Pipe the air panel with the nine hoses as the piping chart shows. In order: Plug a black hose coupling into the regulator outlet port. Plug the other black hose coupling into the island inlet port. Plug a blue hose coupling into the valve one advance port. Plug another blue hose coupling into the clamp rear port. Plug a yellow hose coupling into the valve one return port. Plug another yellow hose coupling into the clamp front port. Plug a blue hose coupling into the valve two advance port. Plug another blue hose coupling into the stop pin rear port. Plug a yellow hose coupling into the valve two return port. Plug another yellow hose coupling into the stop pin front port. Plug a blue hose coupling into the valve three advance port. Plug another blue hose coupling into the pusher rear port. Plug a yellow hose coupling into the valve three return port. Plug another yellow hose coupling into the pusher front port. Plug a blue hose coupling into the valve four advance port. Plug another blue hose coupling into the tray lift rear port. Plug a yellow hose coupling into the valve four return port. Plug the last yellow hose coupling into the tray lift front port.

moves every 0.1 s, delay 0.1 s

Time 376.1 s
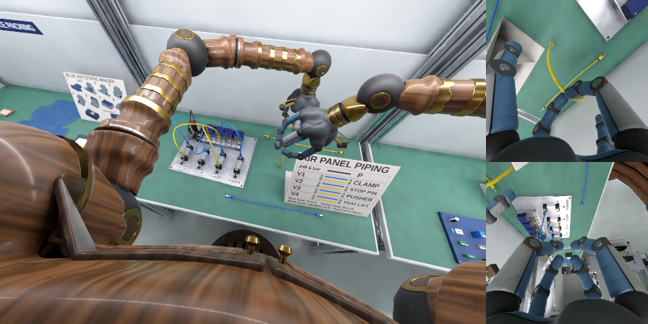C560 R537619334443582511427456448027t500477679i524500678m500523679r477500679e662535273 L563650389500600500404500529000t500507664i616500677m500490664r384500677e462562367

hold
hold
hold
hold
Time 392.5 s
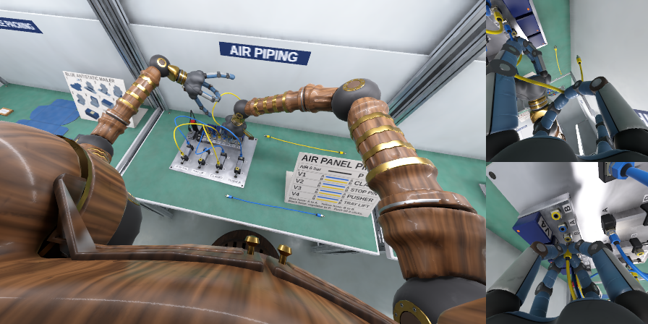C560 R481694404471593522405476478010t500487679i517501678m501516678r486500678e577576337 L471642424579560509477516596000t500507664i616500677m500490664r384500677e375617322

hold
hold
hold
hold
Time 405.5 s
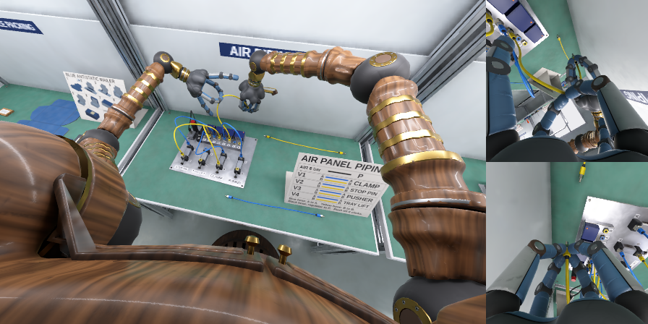C560 R507661428486597519423502436009t500485677i515500678m501513678r486499677e581560337 L475640420582557495502506600004t500512661i634500666m500489660r366500666e379616327

Lt500509502i510500492r489500492
Lt500503501i507500494m500496501r493500494
Rt500516490i477498485m497478486 Lt500500501
Lt500499500i503500498
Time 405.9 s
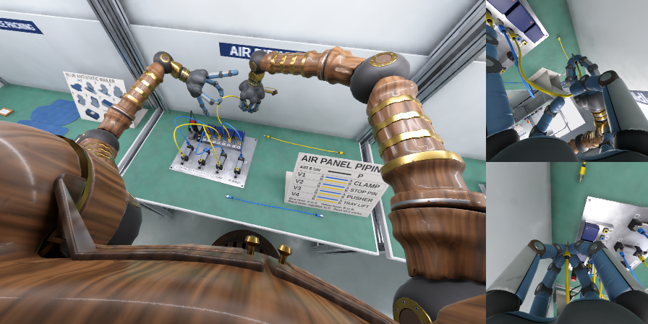C560 R507661428486597519423502436009t500485677i515500678m501513678r486499677e581560337 L475640420582557495502506600021t500521663i645500658m500480662r357500660e379616327

Lr495500496
R501497497500501500500 L500498499r495500496
R500491493500504501500 L497496499
R499483488501509502500 L494493499
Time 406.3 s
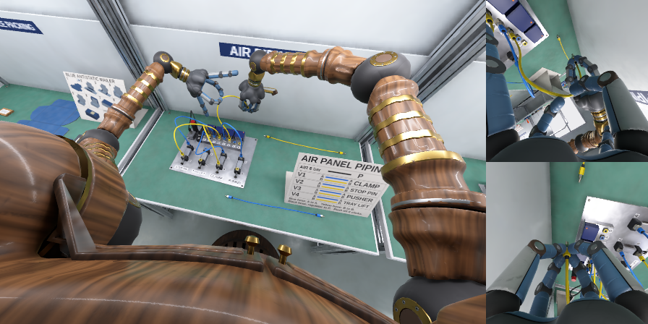C561 R507660427486597519421501438009t500485677i515500678m501513678r485499677e582559337 L474639420582557495502506600020t500520663i646500657m500480662r355500659e379615327

R498474483501514503500 L489489499
R496468479500516504500e508471495 L485484499
R496466478500517504500e507469494 L479479500
R495467476500518504500e506472494 L476477500499499501500
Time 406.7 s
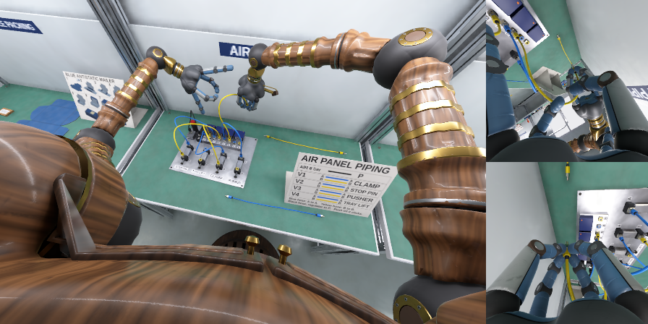C560 R505647419486596524409498458009t500485677i515500678m501513678r486499677e588545334 L467633421582557495502506600020t500520663i646500657m500480662r354500658e376612327

R495473473500518504500i477497485m496479486e506474493 L476478500497497503500
R495479469500518504500e504473492 L479481500496495504500
R494487463500518504500e505480493 L481484499494493506500
R493493457500518504500e510493495 L482490498493492508500
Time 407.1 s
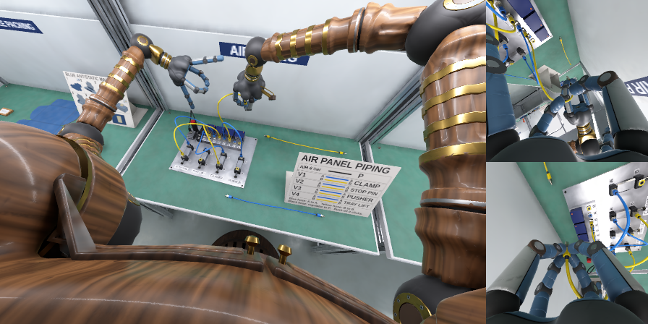C560 R503638406488595529401492485009t500485678i515500678m501513677r486499677e592531330 L457625421579562497494513599020t500520663i646500657m500480662r354500658e371605326

R492498454500518504500e513506498 L484496498492490509500
R491499454500518504500e508507500 L487500498490488509500
R491500453500518504500e503503500 L487502497490488509500
R491499453500518504500e503509502 L486501497490489510500
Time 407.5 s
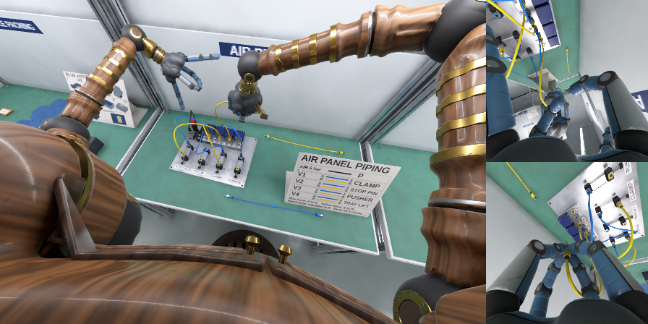C560 R499637386491594533402486513009t500485678i515500678m501513677r485499677e596531329 L450625421570571500475525593020t500520663i646500657m500480662r354500658e366597324

R491499453500518504500t501517490i477496486m496479487 L487501497490489510500
R492500453500518504500 L488501498491488510500
R491500453500518504500e488498503 L487502498491488510500e497479505
R491502455500517503500e485499504 L487501498490488510500
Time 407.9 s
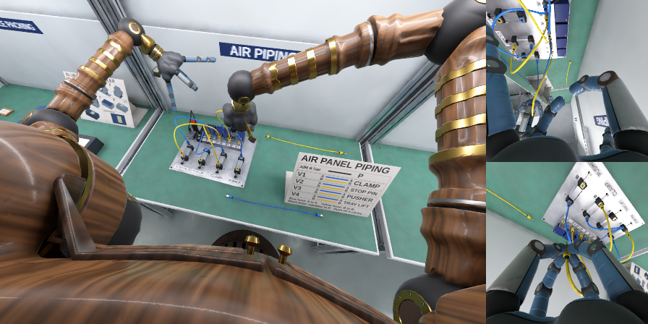C560 R496638366494593536410480539009t500485678i515500678m501513677r485499677e595531329 L443627421559581500454533582020t500520663i646500657m500480662r354500658e363589325

R493510462500515503500e485507506 L486500498490488510500
R495521472499514503500t501517489i477496485m495479487e486517509 L487501498490489510500
R498534484499512502500e486526511 L488502498490489510500
R500544494500509502500e487534511 L488502499491488510500
